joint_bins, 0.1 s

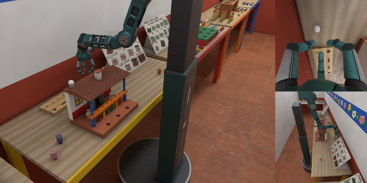R joints -9 13 75 -33 -61 -124, 511 15 114, 2 -1 -100, -80 60 -3, 40, tips 0 -28 152, 24 14 152, -24 14 153. Torso joints 836. Base. Camera -396 1035 774, 39 -76 -53, -89 -46 0

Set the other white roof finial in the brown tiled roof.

134 134 112 127 136 132 68 128 128 128 128 128 128 128 128 128 128 128 128 128
